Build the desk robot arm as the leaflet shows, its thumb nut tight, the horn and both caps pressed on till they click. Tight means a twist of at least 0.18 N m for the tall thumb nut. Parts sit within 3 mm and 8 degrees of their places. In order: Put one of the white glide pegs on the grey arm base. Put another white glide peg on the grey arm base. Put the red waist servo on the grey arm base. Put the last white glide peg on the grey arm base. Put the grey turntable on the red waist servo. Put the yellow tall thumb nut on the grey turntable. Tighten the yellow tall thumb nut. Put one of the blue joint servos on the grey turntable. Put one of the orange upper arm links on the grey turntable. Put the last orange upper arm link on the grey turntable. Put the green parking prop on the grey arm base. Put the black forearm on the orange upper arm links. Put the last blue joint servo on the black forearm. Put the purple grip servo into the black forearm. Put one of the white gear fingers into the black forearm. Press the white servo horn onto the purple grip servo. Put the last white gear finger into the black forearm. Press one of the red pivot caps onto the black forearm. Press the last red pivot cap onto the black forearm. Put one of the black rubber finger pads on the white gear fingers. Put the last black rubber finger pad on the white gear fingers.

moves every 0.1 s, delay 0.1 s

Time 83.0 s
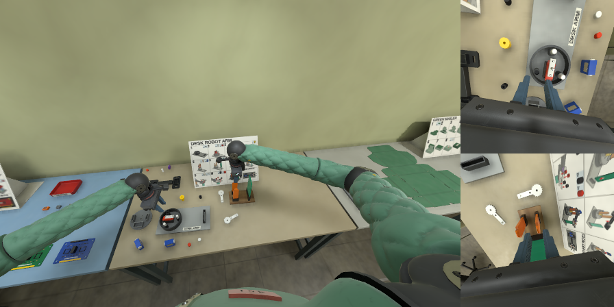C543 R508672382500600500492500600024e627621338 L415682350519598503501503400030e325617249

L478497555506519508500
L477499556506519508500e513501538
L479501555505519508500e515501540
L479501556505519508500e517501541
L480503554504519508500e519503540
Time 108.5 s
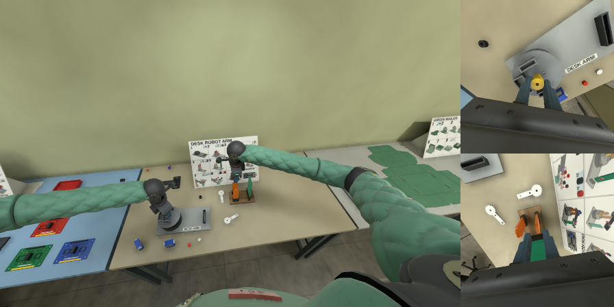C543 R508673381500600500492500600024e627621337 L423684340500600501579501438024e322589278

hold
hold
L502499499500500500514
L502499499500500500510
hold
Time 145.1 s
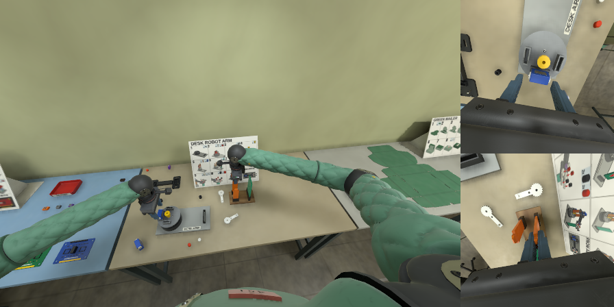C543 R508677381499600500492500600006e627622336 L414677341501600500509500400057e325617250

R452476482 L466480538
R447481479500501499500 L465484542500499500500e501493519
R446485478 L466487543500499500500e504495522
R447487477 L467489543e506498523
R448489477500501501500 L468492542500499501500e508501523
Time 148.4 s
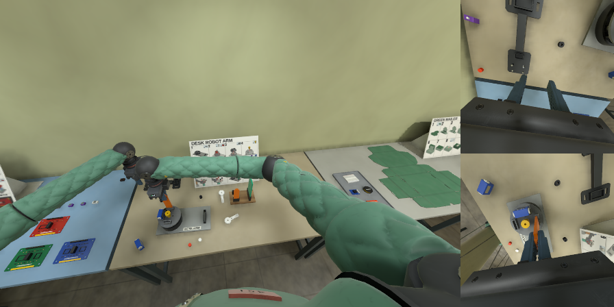C543 R424666349500600500496500600006e550623355 L381673382501600499513499401042e329613265

R501504499
R500504499
R500504498
R500504498
R501504499
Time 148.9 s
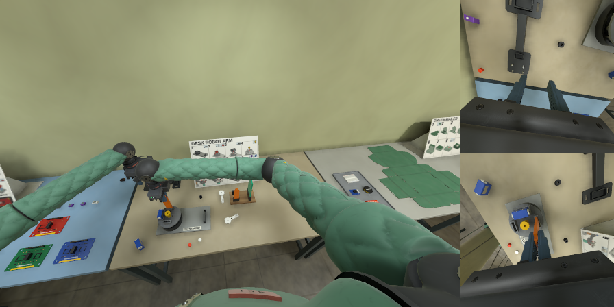C543 R424669348500600501497499600006e550623355 L381673382501600499513499401042e329613265

R501504499
R502504499
R501504499
R501503499
R501501499
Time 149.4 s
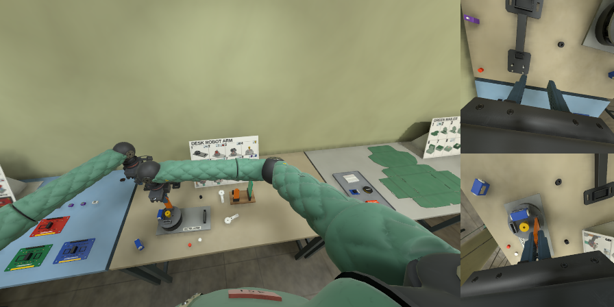C543 R424672349500600501497499600006e550624354 L381673382501600499513499401042e329613265

hold
hold
R501500499500500500514
R501500499500500500511
hold
hold
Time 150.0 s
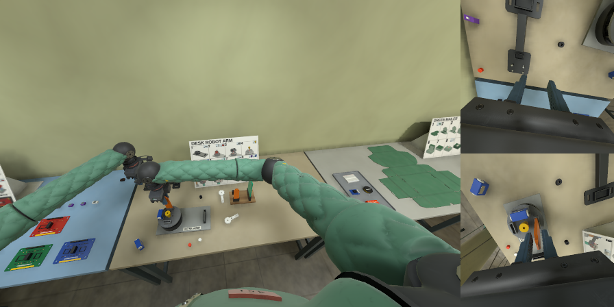C543 R424672349500600501496499600020e550624354 L381673382501600499513499401042e329613266

R502498498
hold
hold
hold
R501492500 L504498504
R501483500e494497501 L509499510501499500500
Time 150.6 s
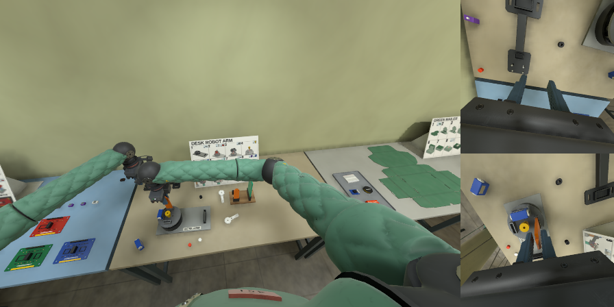C543 R424672348500600501497499600017e550625354 L381673382501600500513499401042e329613266

R501472499 L515506518
R504467498 L519515523500498500500
R521470503 L523524528500498500500
R540477509500499500508 L525530530501498500500
R553487513 L523533525
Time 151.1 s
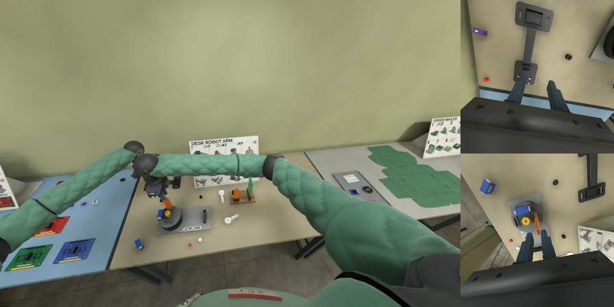C543 R427660349500600501496499600017e552621357 L388679392501600500515499401042e337619275

R556493513499499500500e550498501 L518533518501499500500e525517522
R556498512 L511528509
R556500511 L505520502
R555502511 L501511499
R557503512500499500500 L500506499
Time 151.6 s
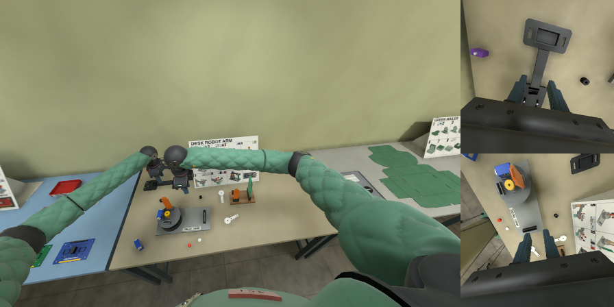C543 R453657355499600500495500600025e578618357 L394694400501600500517500401042e345627282

R558505512
R559506511
R558507511500499499500
R557507512
R555508512
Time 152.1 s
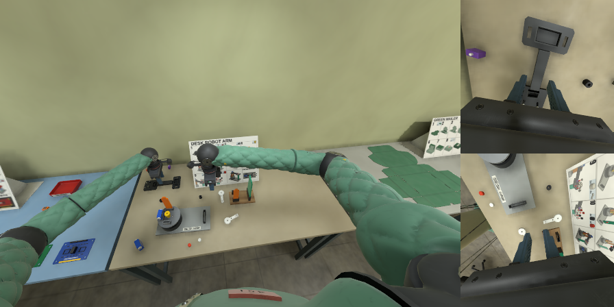C543 R482660362499600500494500600025e608614351 L394696400501600501517500401042e345627282

R553509512500499500500
R546512509
R540516509
R526517505
R514515503
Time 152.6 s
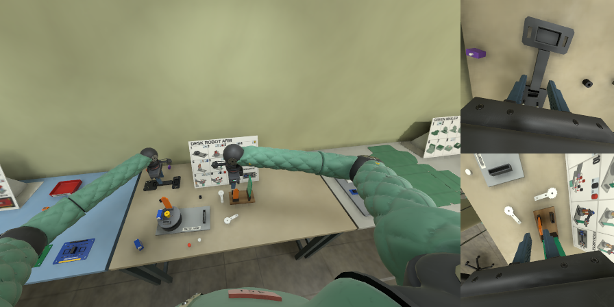C543 R506667368500600500492500600025e630610341 L394696400501600501517500401042e345627282

R505511500
R501506499
R500502499
hold
hold
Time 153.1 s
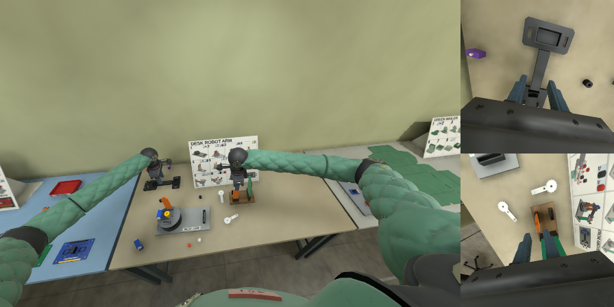C543 R510672369500600500493500600025e633611339 L394696400501600501517500401042e345627282

hold
hold
hold
L500498499
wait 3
R500507499499499500500
R499516500
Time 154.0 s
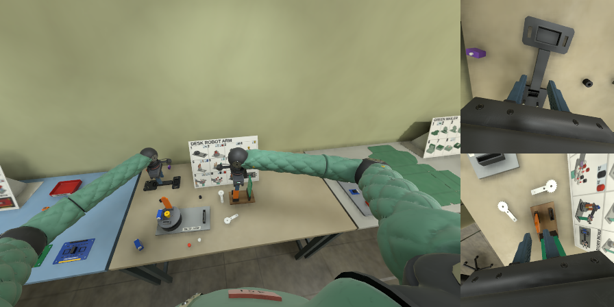C543 R510672369500600500493500600025e633611339 L393696400501600501517500401042e345627282

R499524499
R500527499
R500524499
R501516499501499501491
R501508499
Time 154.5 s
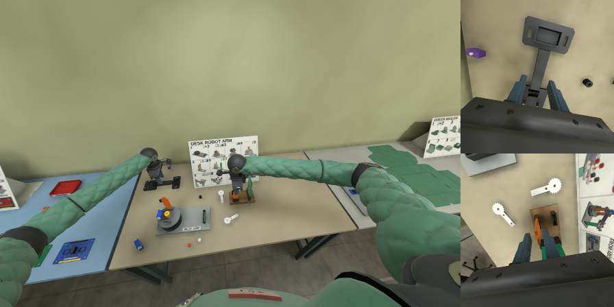C543 R509683369500600499492501600025e631616337 L393696400501600501517500401042e345627282

R501503499500500500500
hold
hold
hold
R501498499500500500485
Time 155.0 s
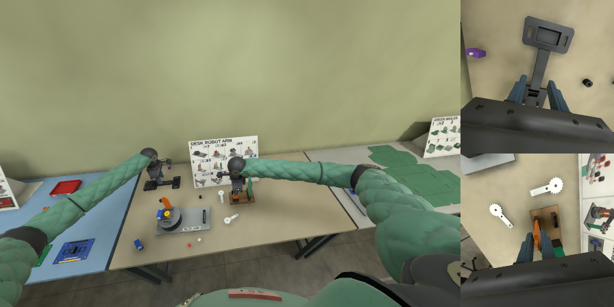C543 R509686369500600499491501600016e631617337 L393696400501600501517500401042e345627282

hold
hold
hold
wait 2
R501492499
R501483499
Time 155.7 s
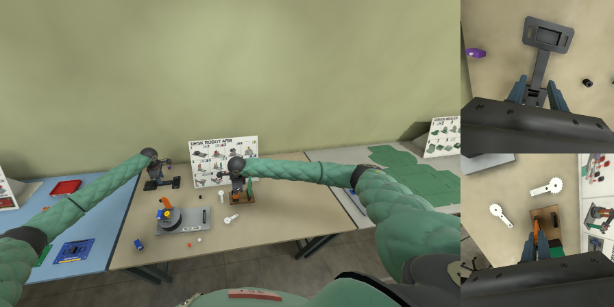C543 R509686369500600499491501600006e631617337 L393696400501600501517500401042e345627282

R499472499
R496465497
R482465491
R466469483
R452476477500501500500
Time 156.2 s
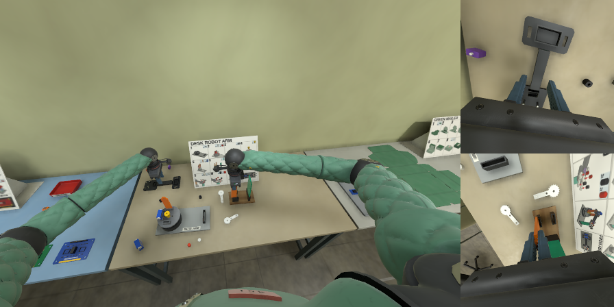C543 R504671367500600499491500600006e629613340 L393696400501600501517500401042e344627282

R447482475
R445486474
R447487475500501500500
R448488475
R449489475501501501500
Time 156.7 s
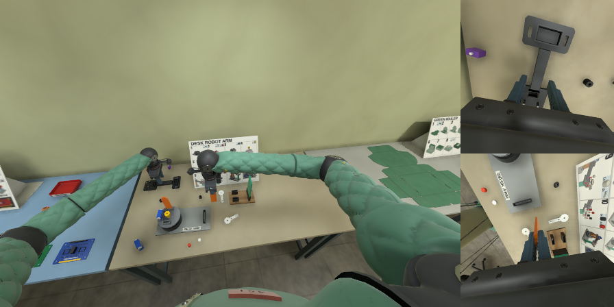C543 R478664355500600499493501600006e606618350 L394696400501600501517500401042e345627282

R449491475
R447493474
R447493474500501500500e441499511
R449493476e443489513
R450493477500501501500e444491509
